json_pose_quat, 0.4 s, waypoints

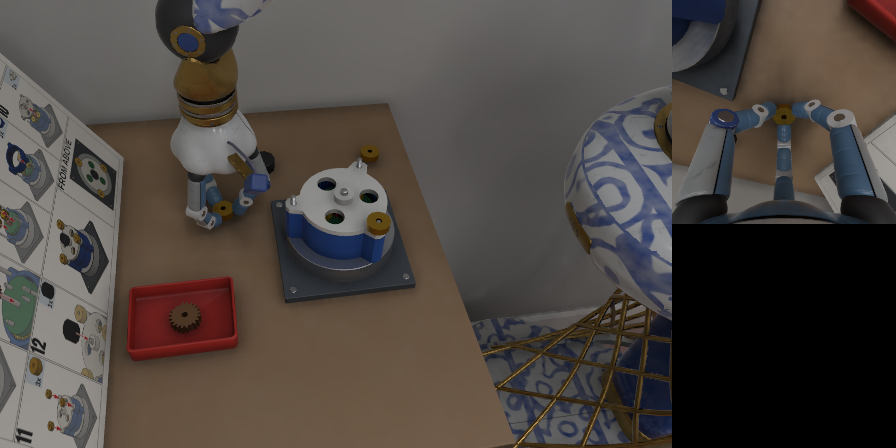R 600 -109 17, 0 -1 -100, 100 -4 0, 20, tips 0 -18 146, 16 9 146, -15 9 146. Base. Camera 568 404 565, -14 -64 -75, -99 16 5
{"arm": {"position": [0.600, -0.109, 0.017], "rotation": [0.004, 0.723, 0.691, -0.003], "gripper": 0.020, "thumb": [0.000, -0.018, 0.146], "index": [0.016, 0.009, 0.146], "middle": [-0.015, 0.009, 0.146]}, "base": [0.000, 0.000, 0.000]}

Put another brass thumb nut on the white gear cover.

{"arm": {"position": [0.599, -0.108, 0.036], "rotation": [0.004, 0.698, 0.716, -0.003], "gripper": 0.005, "thumb": [0.000, -0.012, 0.143], "index": [0.007, 0.004, 0.141], "middle": [-0.005, 0.003, 0.141]}}
